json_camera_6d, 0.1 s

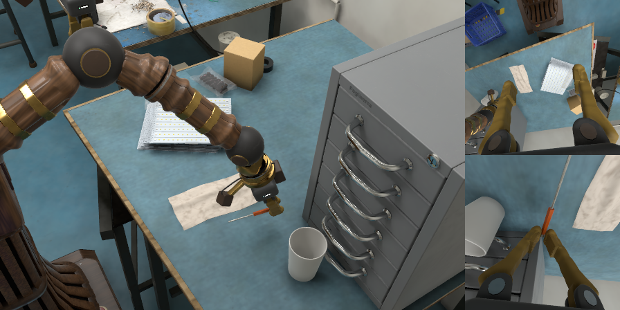R 88 106 1056, 32 58 75, -23 -72 66, 7. L -277 -208 948, -2 68 73, -51 -64 58, 100. Camera 918, 2 -68 -73
{"right": {"position": [0.088, 0.106, 1.056], "rotation": [-0.919, 0.383, 0.092, -0.232, -0.715, 0.659], "gripper": 0.007}, "left": {"position": [-0.277, -0.208, 0.948], "rotation": [-0.859, 0.363, -0.361, -0.512, -0.638, 0.575], "gripper": 0.100}}

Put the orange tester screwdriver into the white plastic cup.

{"right": {"position": [0.081, 0.084, 1.015], "rotation": [-0.848, 0.479, 0.228, -0.225, -0.714, 0.663], "gripper": 0.007}, "left": {"position": [-0.277, -0.208, 0.948], "rotation": [-0.859, 0.365, -0.360, -0.512, -0.637, 0.576], "gripper": 0.100}}
